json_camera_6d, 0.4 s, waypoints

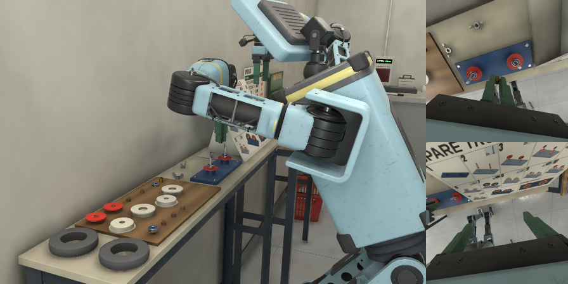R 179 -234 1522, -2 97 24, 38 -22 90, 110. L 26 -13 1349, -2 97 24, 79 -13 60, 11. Base. Camera 421, 2 -97 -24
{"right": {"position": [0.179, -0.234, 1.522], "rotation": [-0.927, -0.112, 0.359, 0.375, -0.216, 0.901], "gripper": 0.110}, "left": {"position": [0.026, -0.013, 1.349], "rotation": [-0.612, -0.205, 0.764, 0.790, -0.129, 0.599], "gripper": 0.011}, "base": [0.000, 0.000, 0.000]}

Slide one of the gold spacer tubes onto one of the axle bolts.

{"right": {"position": [0.179, -0.234, 1.522], "rotation": [-0.927, -0.113, 0.359, 0.375, -0.215, 0.902], "gripper": 0.110}, "left": {"position": [0.044, -0.030, 1.399], "rotation": [-0.616, -0.211, 0.759, 0.787, -0.130, 0.603], "gripper": 0.000}, "base": [0.000, 0.000, 0.000]}
